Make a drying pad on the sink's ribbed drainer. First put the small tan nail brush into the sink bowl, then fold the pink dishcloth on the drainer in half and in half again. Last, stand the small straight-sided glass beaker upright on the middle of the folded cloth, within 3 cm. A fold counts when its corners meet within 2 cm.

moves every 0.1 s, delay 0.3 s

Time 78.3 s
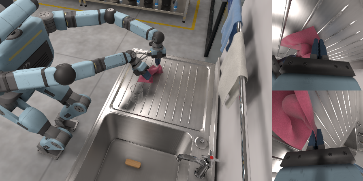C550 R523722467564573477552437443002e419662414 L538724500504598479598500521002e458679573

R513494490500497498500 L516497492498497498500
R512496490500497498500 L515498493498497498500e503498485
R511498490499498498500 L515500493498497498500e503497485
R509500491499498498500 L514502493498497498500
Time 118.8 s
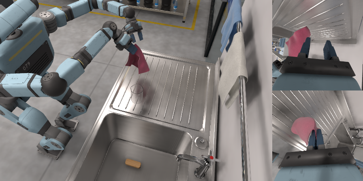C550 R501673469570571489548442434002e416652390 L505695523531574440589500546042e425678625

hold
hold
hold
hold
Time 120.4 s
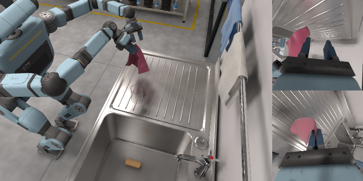C550 R501673469570571489548442434002e416652390 L505695523531574440589500546042e425678625

R497501498502511503500 L479500487497496498500
R496501498502514503500 L475499485496495498500
R497501497502514503500 L476499484496496498500
R498501497503513503500 L478500483496496497500
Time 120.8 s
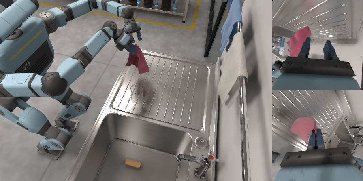C550 R500674469568572486545444431002e416652391 L502695521533573440588500548042e425678625

R498501498503513503500 L479500483496496497500
R497501498502514503500 L480499482496496498500e501498499
R497500499502514503500 L482499482496496498500e503498497
R497500498503514502500 L484500481497495498500e506500495
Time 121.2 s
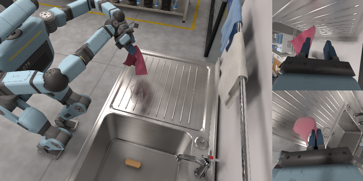C550 R499674468560576475532449420002e417652395 L492695514540568439584499554042e422678627

R497501498504514502500 L485500480497495498500
R497501498503514502500 L485499479497495498500
R497500498503514501500 L485499479497495498500
R497500499503514501500 L486500479498495498500
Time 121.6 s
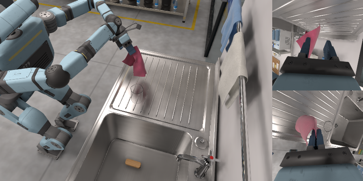C550 R497674467551580467516454413002e418652401 L484694506547563438580500561042e423677626

R497500498503514502500 L487500478498495498500
R497501498503514502500e499495509 L489500477497495498500
R497501499503513501500e499491509 L490499479497496498500
R498499500502509501500 L494499487
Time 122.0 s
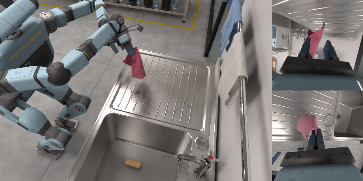C550 R496674466540583461498458409002e418652405 L477694496554559440574500567042e429679622

L498500496500499499500
L500500500
hold
hold
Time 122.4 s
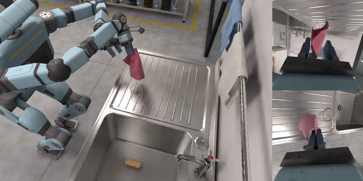C550 R495674466532585458484461409002e418650409 L474694489558556441571500570042e435682615

L500500500
hold
hold
hold
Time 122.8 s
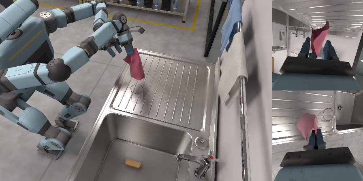C550 R495674466532585458484461409002e418650409 L474694489559556441571500571042e435682615

hold
hold
hold
hold
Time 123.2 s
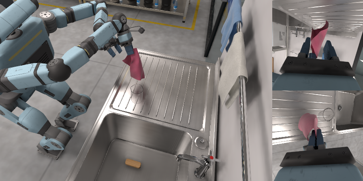C550 R495675466532585458484461409002e418650409 L474694489559556441571500571042e435682615

hold
hold
hold
hold
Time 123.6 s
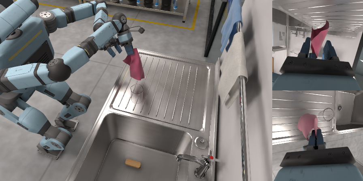C550 R495675466532585458484461409002e418650409 L474694489559556441571500571042e435682615

hold
hold
hold
hold
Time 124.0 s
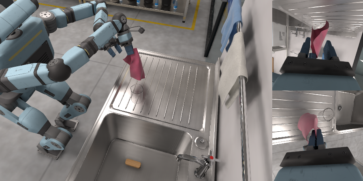C550 R495675466532585458484461409002e418650409 L474694489559556441571500571042e435682615

hold
hold
hold
hold
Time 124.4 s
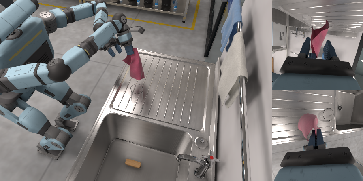C550 R495675466532585458484461409002e418650409 L474694489559556441571500571042e435682615

hold
L503499492499494499500
L506497484498487498500
L507496481498485497500
R500501499 L507496482498485497500
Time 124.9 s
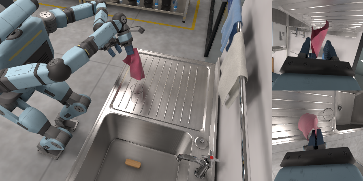C550 R495674466532585458484461409002e418650409 L474694489560556442570500572042e435682615

L506496483498484497500e522503467
R500500500 L506497484498485496500e520500465
L509499484498488497500e516503470
L513503486499491498500
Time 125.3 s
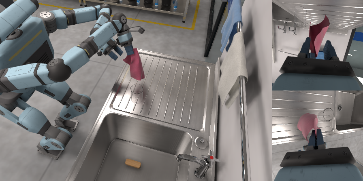C550 R495675466532585458484461409002e418650409 L477692481574551456552500586042e445685602

L516505490499495499500
L516509492
L516509493
L514508494
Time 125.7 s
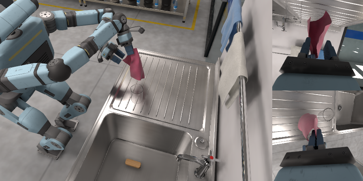C550 R495675466532585458484461409002e418650409 L482692474582547468537500593042e452686589

L508505497
hold
hold
L500500500500500500460
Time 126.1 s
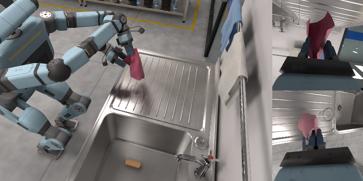C550 R495675466532585458484461409002e418650409 L489696471582547468536500593042e453688586

L500500500500500500460
L500500500500500500460
L500500500500500500475
hold
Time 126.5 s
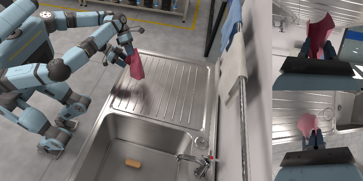C550 R495675466532585458484461409002e418650409 L489696471582547468536500593042e453689585

hold
hold
hold
hold
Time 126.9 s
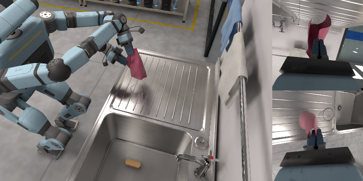C550 R495675466532585458484461409002e418650409 L489696471582547468536500593002e453689585

hold
hold
hold
hold
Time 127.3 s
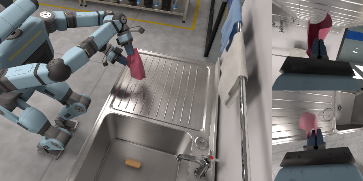C550 R495675466532585458484461409002e418650409 L489696471582547468536500593002e453689585

hold
hold
hold
hold
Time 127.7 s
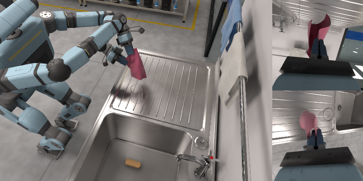C550 R495675466532585458484461409002e418650409 L489696471582547468536500593002e453689585

hold
hold
hold
hold
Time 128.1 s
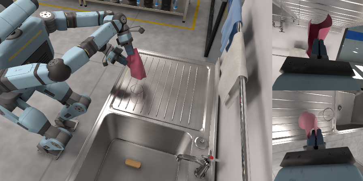C550 R495675466532585458484461409002e418650409 L489696471582547468536500593002e453689585

hold
hold
hold
hold
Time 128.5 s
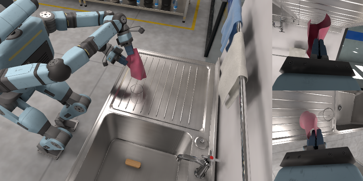C550 R495675466532585458484461409002e418650409 L489696471582547468536500593002e453689585

hold
hold
hold
hold
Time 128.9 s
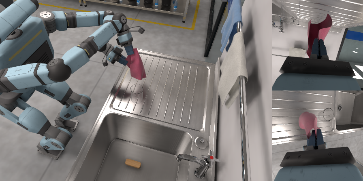C550 R495675466532585458484461409002e418650409 L489696471582547468536500593002e453689585

hold
hold
R502500499500496499500 L505499515503501499500e494495517
R503500498499491499500 L509499530505502499500e488490529
R503500499498490499500 L510499534505503499500e484492535
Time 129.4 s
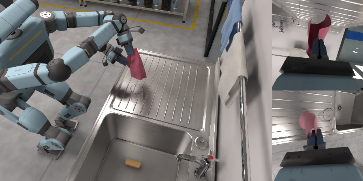C550 R495675466532585458484461409002e418650409 L489696471582547468536500593002e453689585

R503500499499490499500 L510499532505503499500e483494532
R502500500499490499500 L510498530505503499500e484491527
R501501500499489499500 L509498528507503499500
R501501500497487499500 L509497526512507499500
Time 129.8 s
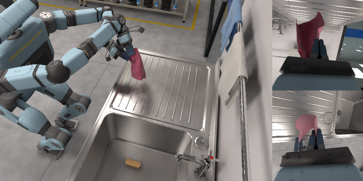C550 R496675466538584461495460409002e417650406 L493696483582548468540494592002e448686596

R501501500496486498500 L510495524517511499500
R500503500496485498500 L512493524519513499500
R500504500496485498500 L513491522520513499500
R500505501496485498500 L512490519520513499500
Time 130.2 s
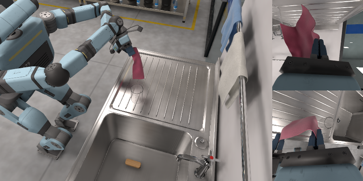C550 R497675466547582466512456411002e417650402 L497694495580551468548480585002e442682607

R500505502496485498500 L511489516520512500500
R499506502496486498500 L510490513518512500500
R499506502496487498500 L508491511516513501500e497486503
R499507503496487499500 L508491509515513501500e499485500
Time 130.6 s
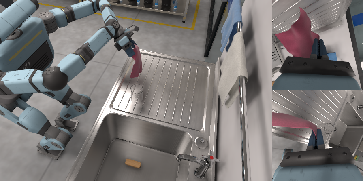C550 R497678467556578473531450419002e417650396 L502690504574560469563456564002e437675613

R498507504495487499500 L507490508515512501500
R498507505495487498500 L507490506515512501500
R498507505496487498500 L506491504514512501500
R498505504498492499500 L503495501509508500500
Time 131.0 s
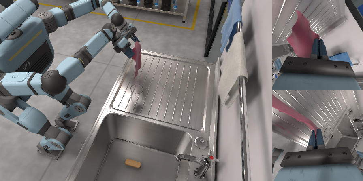C550 R496680469563575481546444431002e416651392 L506686509567568471573444538002e436669614

hold
hold
R500500500499499500500
hold
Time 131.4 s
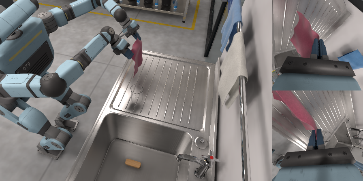C550 R495683470567573487554440441002e416652389 L508683510563573473578440517002e437666612

hold
hold
hold
hold
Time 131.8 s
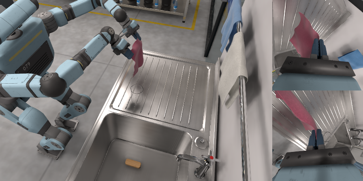C550 R495683470567573487554440442002e416652389 L508683510563573473578440518002e437666612

hold
hold
hold
hold
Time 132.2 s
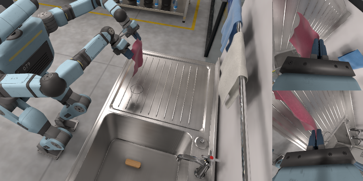C550 R495683470567573487554440442002e416652389 L508683510563573473578440518002e437666612

hold
hold
hold
R499508500 L499508501
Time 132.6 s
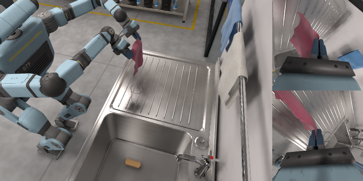C550 R495683470567573487554440442002e416652389 L508683510563573473578440518002e437666612

R499516500 L499516501
R499518500 L500518501501501500500
R499517500499499501500 L500516501
R499515500 L499514500
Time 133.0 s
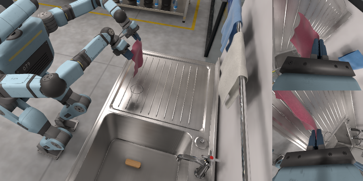C550 R495685470567573487554440442002e416652389 L507685510563573473578439518002e437667613

R501512500 L500512500
R506510498 L506511498500501500500
R512509496 L513509497
R518509494 L518509495
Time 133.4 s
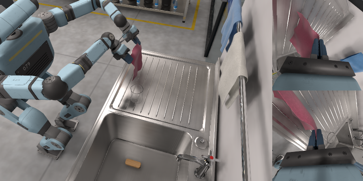C550 R495692470567573487555439443002e417656388 L507692510563573473578439516002e437669613

R521509494 L521509493
R522511493499499500500 L522511493e510500487
R521514493 L521513494501501499500
R519515493 L519514494
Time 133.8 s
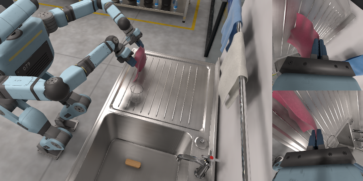C550 R501696468566573487555440442002e417659389 L514696509562573473578439516002e439671611

R518514494499499500500 L518515494
R517513495499498500500 L517514495501501500500
R515513496 L515513496
R513511495499499500500 L513511496501501499500
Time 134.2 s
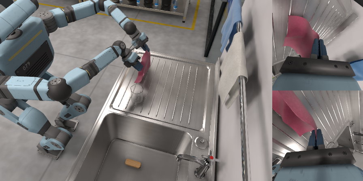C550 R510702465566573487556439443002e418663392 L523702506563573473578439515002e443672605

R511510495499499500500 L512510497501501499500
R510509497499498500500 L510509497501501499500
R508508498 L508508498501501500500
R505505499 L505505499501501500500
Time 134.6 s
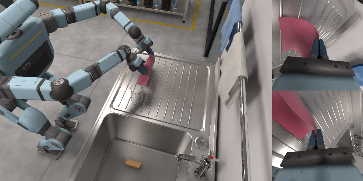C550 R517708463566574487557439445002e419667395 L530708504563573473578438513002e446675601

R501501499499500500500
hold
hold
hold
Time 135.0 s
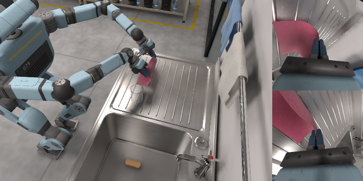C550 R520711462567573487558438447002e419669397 L533711503562573473578438511002e448676599

R496502501499499500500 L494502501501501500500
R491504501 L489503502501502499500
R490504501499498500500 L488504503501502499500
R491505501498498500500 L489505502
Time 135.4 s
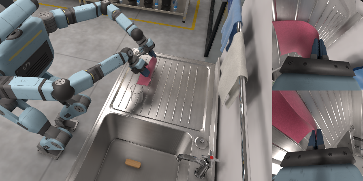C550 R520711462567573487558438447002e419669397 L532711503563573473578438511002e448676598

R491507501498498501500 L490507502502501500500
R492507501498498501500 L491508502502502500500
R493508500498498501500 L491508502502502499500e497497505
R493509500498498501500 L491509502503502499500e498498503
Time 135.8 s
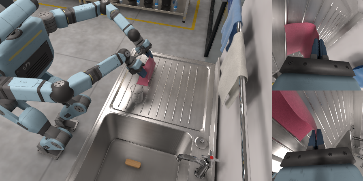C550 R515713463567573487559436450002e419669394 L527713504563573473577437508002e446677602

R493510500497498501500 L492510501503502499500
R494511499497499500500 L492511501503502499500
R494512500497499500500 L494512502503502499500
R496512499497498501500 L495512501503502499500
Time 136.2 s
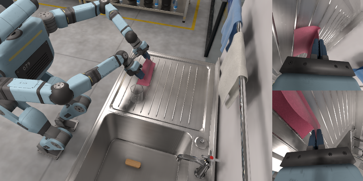C550 R512717463567573486561436454002e419670392 L523717505563573474576436503002e444677604

R498512499496498501500 L496512501503502498500
R499513498496498501500 L498513501504502498500
R499513499496498501500 L499514501504502499500
R499513499496499501500 L499513501503501499500
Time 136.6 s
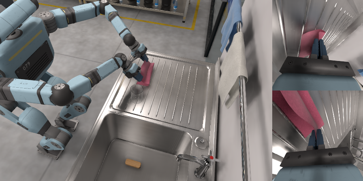C550 R510722463566573485563434459002e419671391 L520722505563573475575434498002e444678604

R499508499 L499507501502501499500
L500502500
hold
hold
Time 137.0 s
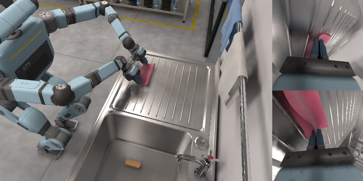C550 R509728462566573482565433464002e419673393 L520728506564573477574433493002e444680604

L500500501
R501499500500499500500 L500499501
R501494500 L501494500499501500500
R501489499501499500500 L502489499497503500500
R502488500501498499500 L504487498496504500500
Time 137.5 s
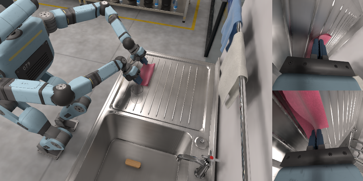C550 R509728462566573482565433464002e419673393 L520728505564573477574433492002e444681604

R504488500501498499500 L506487497496504501500
R508488498502498499500 L512488496495504501500
R512489497502498499500 L517489494494505500500e503496496
R514491497502498499500 L517491492494506500500e503496496
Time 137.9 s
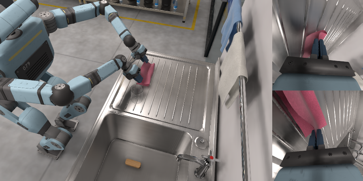C550 R510723462567573485565433465002e419672392 L521723505563572471574433492002e443680605

R512494498502497499500 L514494493495505500500
R505501499501497499500 L507500497497504500500
R499507500500498499500 L499507500499503500500
R495512502499498500500 L495512502501503500500
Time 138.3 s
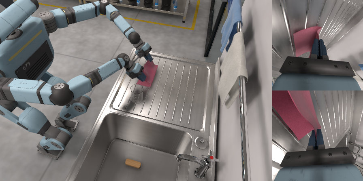C550 R515719461568572488565433464002e419670391 L527719502560570461574433493002e444678604

R494514502499497500500 L494514502
R494513502499498500500 L494513501501502499500
R494510501499498500500 L494511501501502499500
R493509502499498501500 L494509502501502500500
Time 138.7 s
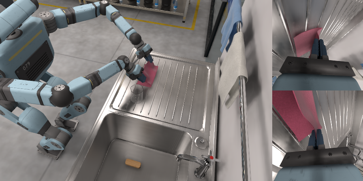C550 R515722461569572491566433467002e419672391 L528722502558569457573433490002e444679604

R494508502498498501500 L494508502502502500500
hold
R499501501 L499501501
hold
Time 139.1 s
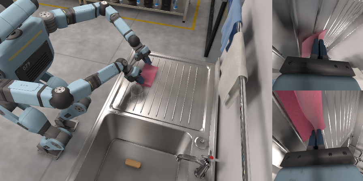C550 R512727462569572492567432470002e418674389 L525727503557570456572432487002e443681605

R500500500 L500500500
R500500500500500500515 L500500500500500500515
hold
L500500500
hold
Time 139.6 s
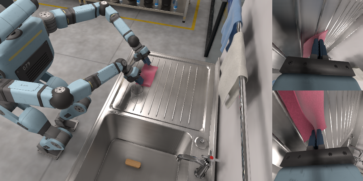C550 R511728462569572492568432471002e418674389 L524728503557570456572432486002e443681605

R499500500 L499500500
R492499502 L492499503
R484497504 L484497507
R477494505e498491491 L479494509
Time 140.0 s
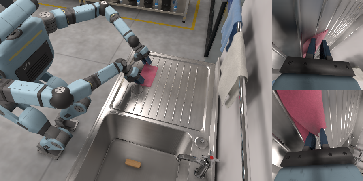C550 R511728462569572492568432471017e418674389 L524728503557570456572432486017e443681605

R474492505501501500500e498488491 L479492509500499500500
R473490501502503500500e497489488 L482491507501495504500e494492508
R472488497503505501500 L486491505502490508500
R471485490504506501500 L489490502503488510500
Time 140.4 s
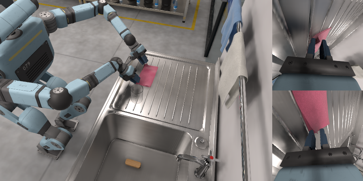C550 R503726464569572492567432471017e418672387 L517726506557570457572432486017e439681610

R470484486504506502500 L490490501503487510500
R471483482504507502500 L492488499503487510500
R472484480504507501500 L494489498502487510513
R474486478504505501500 L497490497500482511500
